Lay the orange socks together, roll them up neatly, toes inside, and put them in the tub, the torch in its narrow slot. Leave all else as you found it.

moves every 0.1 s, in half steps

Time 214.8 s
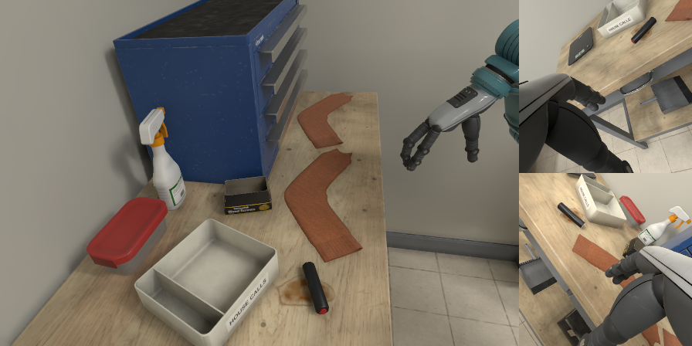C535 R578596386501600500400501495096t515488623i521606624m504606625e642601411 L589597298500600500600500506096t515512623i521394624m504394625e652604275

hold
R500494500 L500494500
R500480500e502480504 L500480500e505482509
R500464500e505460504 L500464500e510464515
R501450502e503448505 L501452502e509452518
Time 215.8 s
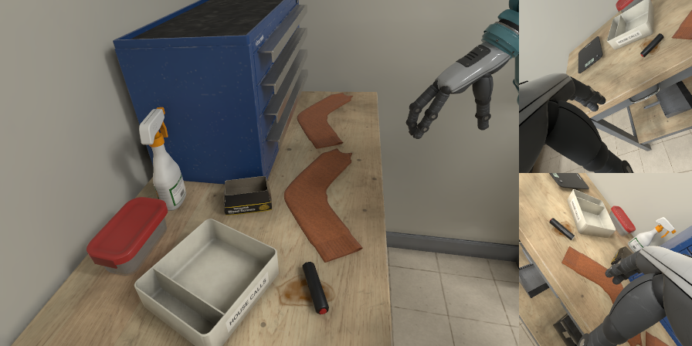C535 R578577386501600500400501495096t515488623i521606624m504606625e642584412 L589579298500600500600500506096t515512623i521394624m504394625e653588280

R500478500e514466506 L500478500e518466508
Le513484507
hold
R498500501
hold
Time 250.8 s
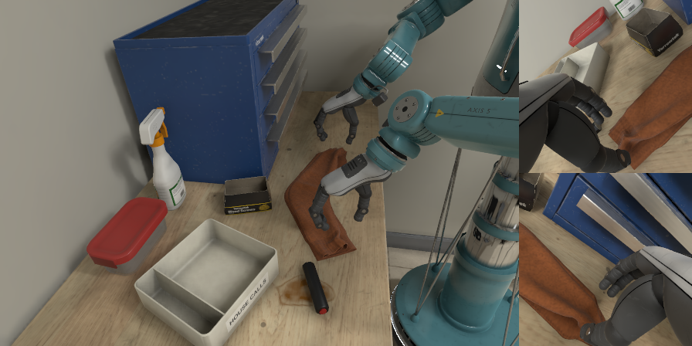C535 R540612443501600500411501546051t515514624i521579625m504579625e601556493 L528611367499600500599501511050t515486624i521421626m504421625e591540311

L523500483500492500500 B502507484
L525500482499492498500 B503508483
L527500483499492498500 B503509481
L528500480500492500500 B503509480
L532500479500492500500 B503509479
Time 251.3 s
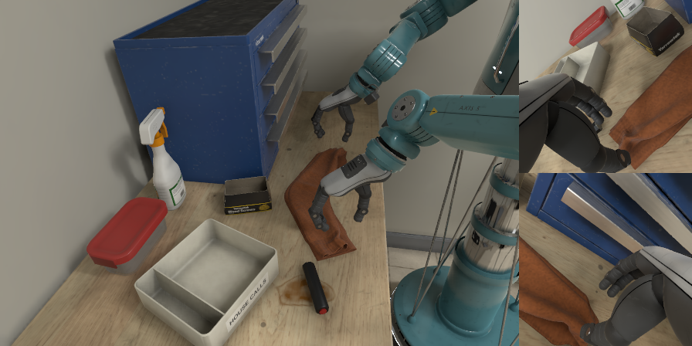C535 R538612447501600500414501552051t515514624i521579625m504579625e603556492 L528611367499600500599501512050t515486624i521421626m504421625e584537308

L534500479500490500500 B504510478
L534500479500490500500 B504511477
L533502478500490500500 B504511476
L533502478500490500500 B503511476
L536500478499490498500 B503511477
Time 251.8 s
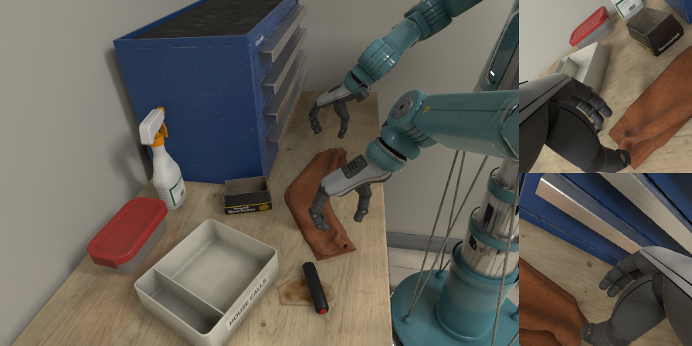C535 R537612452501600500419501559051t515514624i521579625m504579625e605556492 L528611367499600500599501512050t515486624i521421626m504421625e573532306

L534498479499490498500 B504510478
L532500479502492499500 B504510478
L528502480500492500500 B503510478
L530500479500492500500 B503510480
L529500482500492500500 B503509482
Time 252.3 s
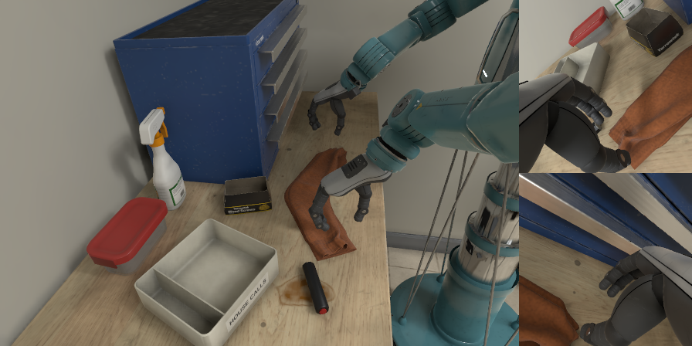C535 R536612457500600500424501565051t515514624i521579625m504579625e608556491 L529611367499600500599501511050t515486624i521421626m504421625e562528306

L525500484500492500500 B503508483
L522500486499494498500 B502507484
L520500487499494498500 B502506486
L517500489500494500500 B502505489
L513500491 B501504491
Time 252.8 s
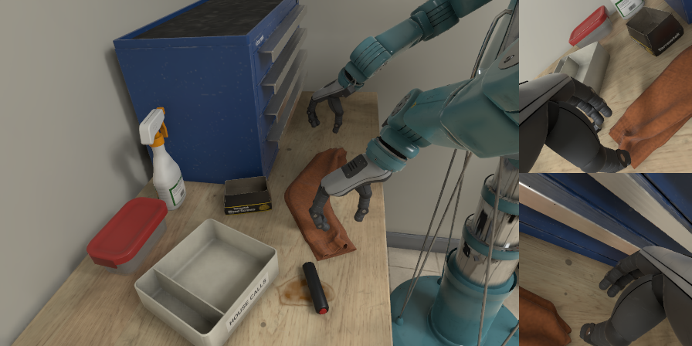C535 R535612460500600500428501569051t515514624i521579625m504579625e609556490 L528611367500600500599500512050t515486624i521421626m504421625e554526307

L509500495500498500500 B501503493
L507500496 B501502495
hold
hold
hold
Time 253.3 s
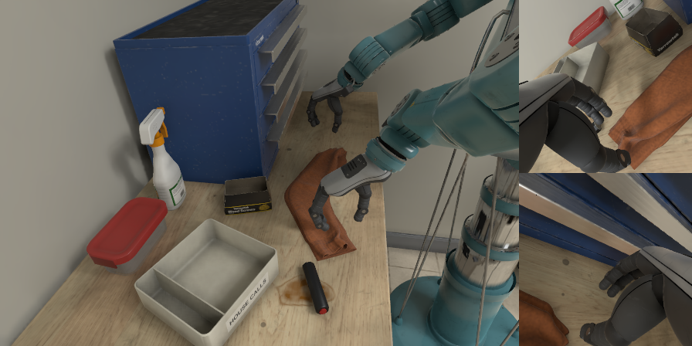C535 R535612461500600500429501570051t515514624i521579625m504579625e609556490 L528611367500600500599500511050t515486624i521421626m504421625e552525307

R504500503501496502500 L502496508500508500500t500496500i500504500m500504500
R508500507499492503500 L503494519500514500500t500495500i500503500m500502500
R512502510499488503500 L504492525500520500500t500498500m500502500
R512502510500486504500 L505492527500522500500t500497500i500503500m500502500
R512502510502486504500 L505492527500522500500t500492499i500506499m500504499
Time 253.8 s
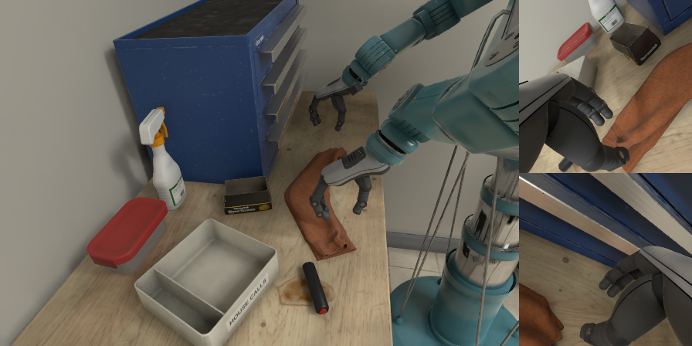C535 R538612463498600500423498564051t515514624i521579625m504579625e612556494 L530609372500600500600500496041t515481624i521425626m504424625e551526307

R512500510500488504500 L504492529500522500500t500498500i500502500m500501500
R512500510500486504500 L505492531500524500500t500502500i500499500
R515502510500484504500 L506492533500526500500i500497500
R515502510500484504500 L506492533500526500500
R515500510500484504500 L507492535502528499500
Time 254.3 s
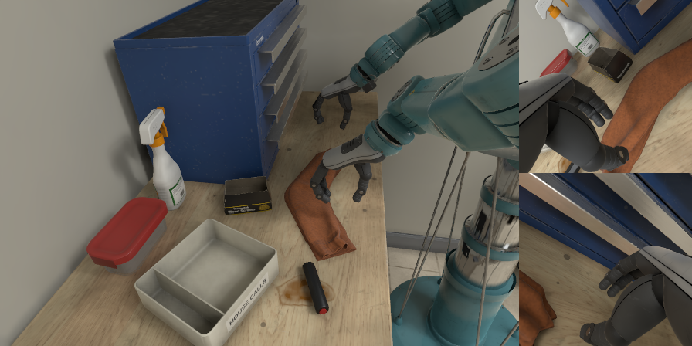C535 R541612465493600500415495553051t515514624i521579625m504579625e617557502 L531607380500600500597500474041t515481624i521425625m504425625e551527308

R516500512500484504500 L507492535502528499500
R516502514501484506500 L505494536500530500500
R516502514501482506500 L506494537500530500500
R518502513500482504500 L506494537500530500500
R518502513500482504500e525488534 L506496537500530500500
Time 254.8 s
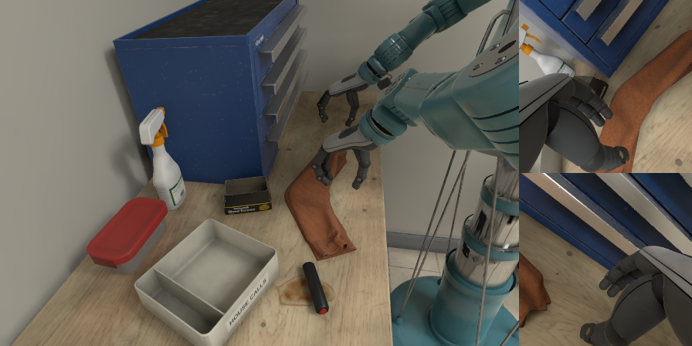C535 R545612469489599499408490539051t515514624i521579625m504579625e624556510 L533605390500600500586500449042t515482624i521425625m504425625e550529309

R518502513499482507500 L505496538501532502500
R516500514499482507500 L505496538502532499500
R516502514501480506500 L506498540502532499500
R517502516501480506500 L506498540500534500500
R519502515501480506500 L507498542500534500500
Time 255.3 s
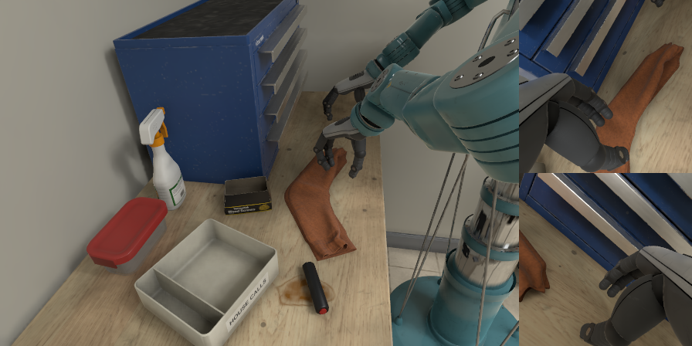C535 R549613472483598497404484522051t515514624i521579625m504579625e632554518 L534605400500600500567500426042t515482624i521425625m504425625e548533312

R519502515500480504500 L507498542500534500500
R518500513498480505500 L506498540500532500500
R517500516499482507500 L504500541500532500500
R517502516501482506500 L505500543502534499500
R519504515501480506500 L504502541502534499500
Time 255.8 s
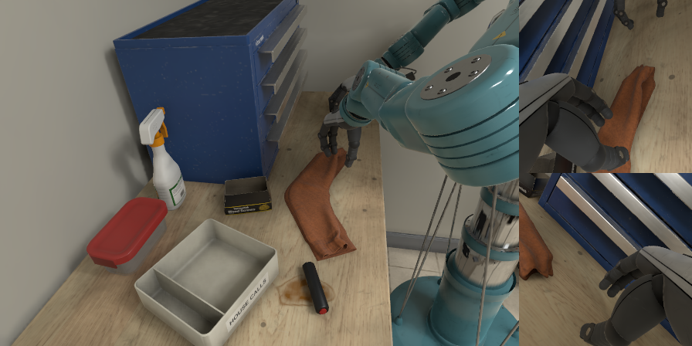C535 R554613476478597495402479505051t515514624i521579625m504579625e640551524 L536605411500600500542500409042t515482624i521425625m504425625e545538318

R517502516501480506500 L503504539500534500500
R517502516501480506500 L506504540500534500500
R516500514498480505500 L506506540500532500500
R518502513498482505500 L505506538500532500500
R517502516501482506500 L504508537500532500500
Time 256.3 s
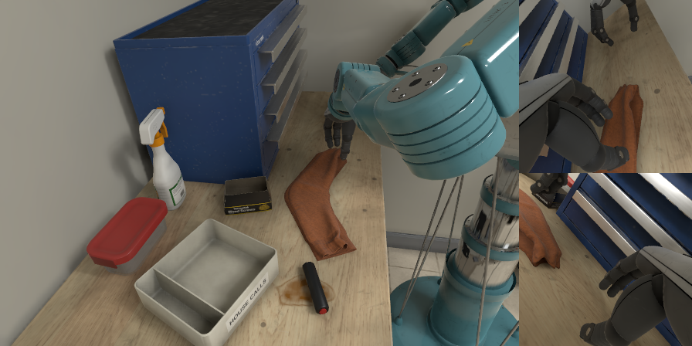C535 R558613479474596491404473488051t515514624i521579625m504579625e647548529 L537606421500600500513500401042t515482624i521425625m504425625e540542326

R517502516501482506500 L504508537500532500500
R516502514501482506500 L504510537500530500500e478504539
R516502512500482504500 L504510537500530500500
R514502513500482504500 L504510537501530502500
R514500513500482504500 L505510534500528500500
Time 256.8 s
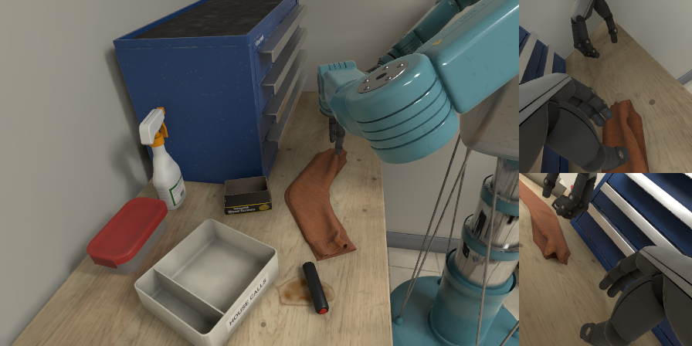C535 R562614483471595487409468472051t515514624i521579625m504579625e652545532 L538609431500600500486500401042t515482624i521425625m504425625e535544337

R516502512500484504500 L505512534500528500500
R514500513500484504500 L502512533500528500500
R514502513500484504500 L501512531500526500500
R514500513500486504500 L502510529500524500500
R515502510500486504500 L503510528500524500500
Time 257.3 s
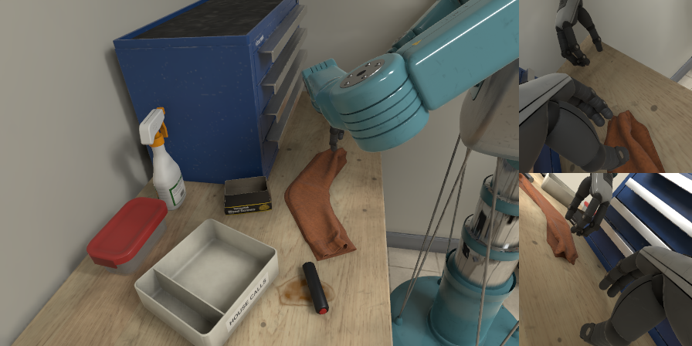C535 R565614486469594483415465460051t515514624i521579625m504579625e655541534 L539612439500600500463500407042t515482624i521425625m504425625e533547348

R514502509500486504500 L503512528500522500500
R512502510500488504500 L503512526500520500500
R509500509499488503500 L502510524500520500500
R508502507499490503500 L500510521500518500500
R505500504501494502500 L499506512
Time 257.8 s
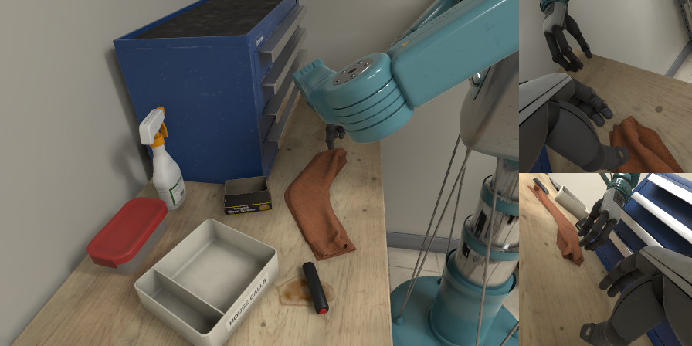C535 R568614488468592480421462451051t515514624i521579625m504579625e656539535 L539615445500600500447500415042t515482624i521425625m504425625e532549358

L500502504500504500500
hold
hold
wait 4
L501500502
hold
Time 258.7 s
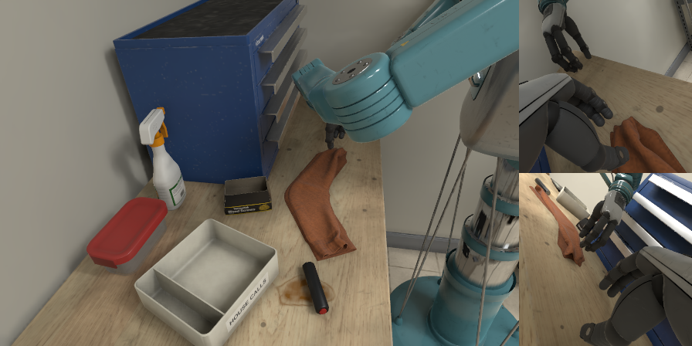C535 R568614488468593480421462451051t515514624i521579625m504579625e656539535 L539615446500600500446500416042t515482624i521425625m504425625e532549359

hold
hold
L500508500t500499500i500501500
L501516502t500495500i500502500m500502500
L503520501t500497500i500501500
L503522501501500502500t500497500i500501500m500501500
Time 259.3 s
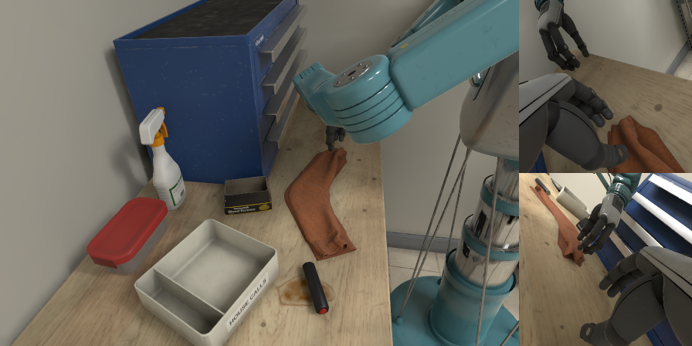C535 R568614488468593480421462451051t515514624i521579625m504579625e656539535 L539617446501600500446500416037t515478624i521426625m504426625e533551360

L505522502t500492498i500505499m500503499
L505522502t500499500i500500501m500501500
L504520503t500495500i500503500m500502500
L501518502t500504501i500500501
L501510502
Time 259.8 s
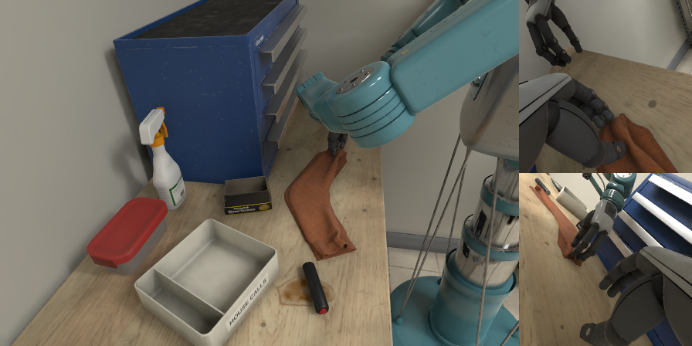C535 R568614488468593480421462451051t515514624i521579625m504579625e656539535 L540623447500600501446500416030t515474624i521429625m504429625e535553361

L500504500
hold
Lm500499500
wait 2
L500502500
L500504500
L500504500
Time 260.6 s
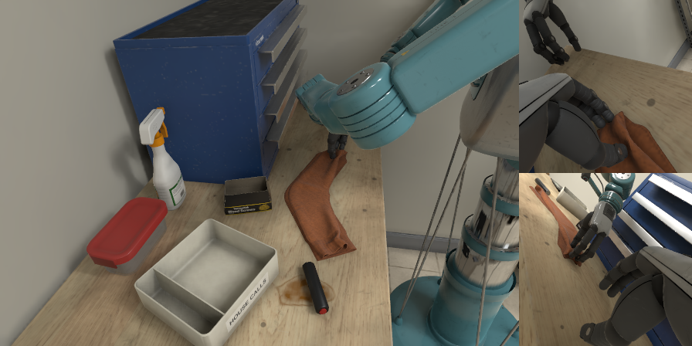C535 R568614488468593480421462451051t515514624i521579625m504579625e656539535 L540623447500600501446500416034t515478624i521429626m504428625e535554361

L500504500
hold
L500504500
hold
L500504500
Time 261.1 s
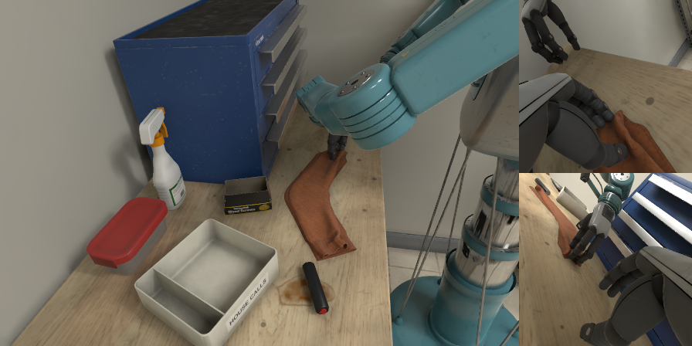C535 R568614488468593480421462451051t515514624i521579625m504579625e656539535 L540624447500600501446500416034t515478624i521429626m504428625e535554361

L500504500
hold
L500504500
hold
hold
Lt499500500
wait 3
L500502500t500495500i500507499m500505500
hold
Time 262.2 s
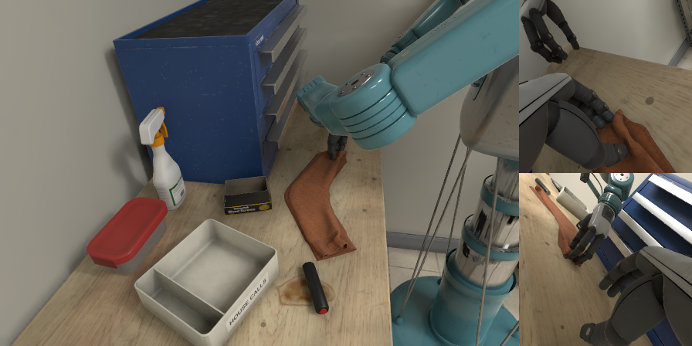C535 R568614488468593480421462451051t515514624i521579625m504579625e656539535 L540625447499600500446500416030t515476624i521432625m504430625e535554361

Li500506500m500505500
Lt500495500i500504500m500505500
Li500504500m500505500
Lt500495500i500505500m500505500
Lt500495500i500505500m500505500
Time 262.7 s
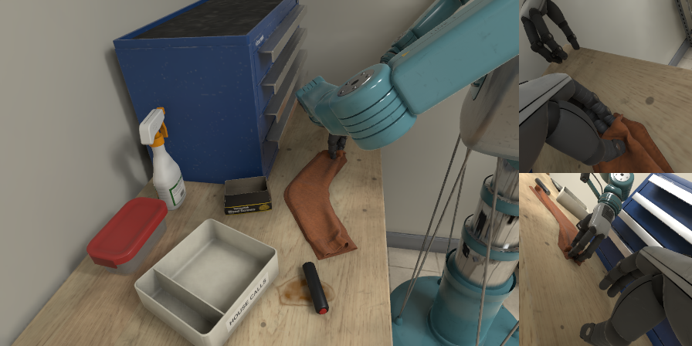C535 R568614488468593480421462451051t515514624i521579625m504579625e656539535 L540625447499600500446500416018t515472625i521439625m504438625e535554361

Lt500494500i500505500m500505500
Lt500494500i500506500m500505500
Lt500493500i500505500m500505500
Lt500493500i500506500m500505500
Lt500492499i500506499m500505500
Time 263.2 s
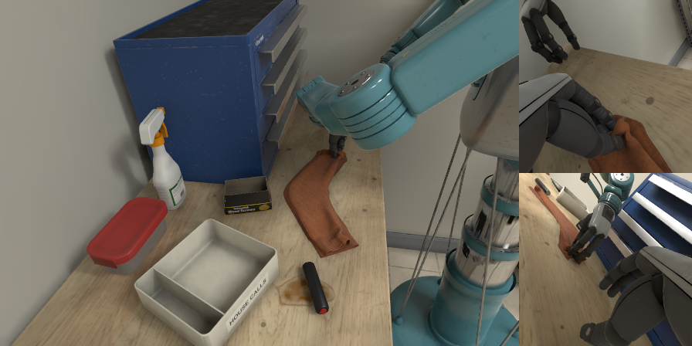C535 R568614488468593480421462451051t515514624i521579625m504579625e656539535 L540624447499600500446500416005t515466625i521447626m504445626e535554361

Lt500492499i500507499m500506500
Lt500496499m500506500
Lm500506499
Lt501491497m500502498
Lt501485496i499508497m500503497
L500500500t502480494i499511496m500504497
L499496498504500498500
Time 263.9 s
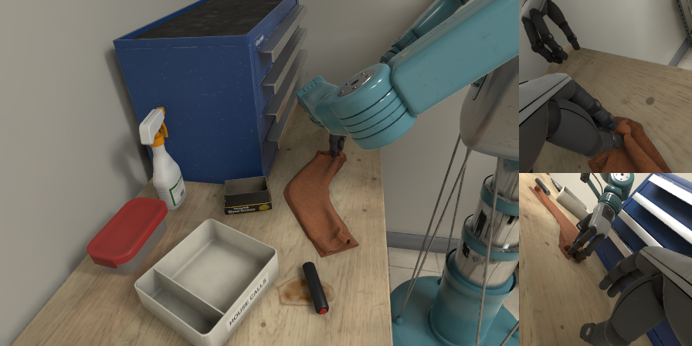C535 R568614488468593480421462451051t515514624i521579625m504579625e656539535 L540624447500600500446500416000t515463625i522449626m504450625e535554361

L498492496509500495500
L498488492512500493500
L495484491514498492500t502482494m501505498
L494482492519498492500
L494484489520500491500
